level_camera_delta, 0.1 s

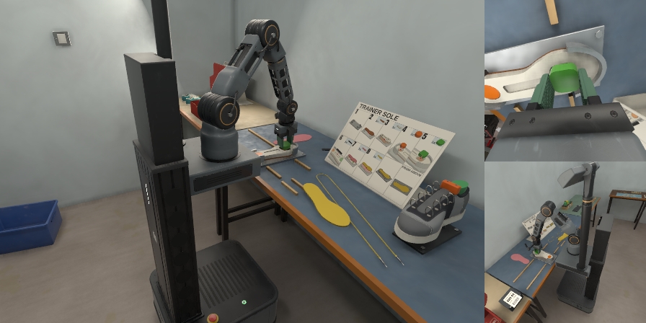R 210 533 1252, 5 99 15, 88 -11 46, 43. Base. Camera 599, 0 45 89, 100 -1 0

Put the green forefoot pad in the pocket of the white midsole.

R500503499500500500490 B500500500
